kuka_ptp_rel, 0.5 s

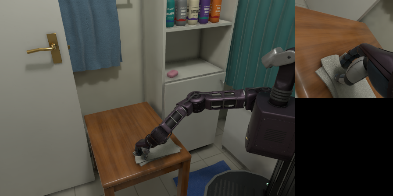R joints 84 -8 -105 61 -127 76 -82, 580 118 519, 1 0 -100, 95 -30 1, 27, tips 13 18 104, 17 57 105, 3 59 105, -10 55 102, -23 57 92. Torso joints 295. Camera 239 829 1299, 34 -80 -49, -92 -38 -2

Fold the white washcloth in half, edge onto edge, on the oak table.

PTP_REL {A1 0.00, A2 0.12, A3 -0.12, A4 1.12, A5 -0.19, A6 0.51, A7 0.91}
GRIP(14.3)
SET_thumb({thumb_x -0.3, thumb_y 0.3, thumb_z 0.7})
SET_index({index_x 0.0, index_y -2.4, index_z -0.1})
SET_middle({middle_x 0.1, middle_y -3.0, middle_z -0.3})
SET_ring({ring_x -0.1, ring_y -5.3, ring_z 0.2})
SET_little({little_x -0.2, little_y -5.1, little_z 0.0})
